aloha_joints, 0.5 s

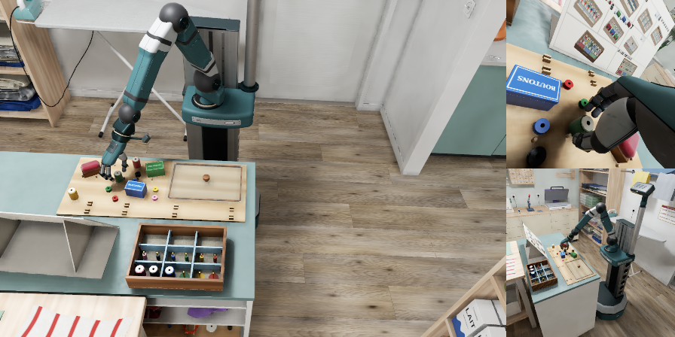R joints 36 18 124 0 0, 474 -280 53, 0 0 -100, 81 -58 0, 41, tips 15 19 124, 21 75 126, 4 75 126. Torso joints 588. Base. Camera 1401 212 1133, -68 0 -73, -5 100 6
[0.625, 0.322, 2.171, 0.003, 0.000, 0.42, 0.015, 0.019, 0.124, 0.021, 0.075, 0.126, 0.004, 0.075, 0.126, 0.588, 0.000, 0.000, 0.000]

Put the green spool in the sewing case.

[0.625, 0.323, 2.177, -0.003, -0.001, 0.30, 0.015, 0.024, 0.125, 0.021, 0.067, 0.126, 0.004, 0.067, 0.126, 0.588, 0.000, 0.000, -0.001]
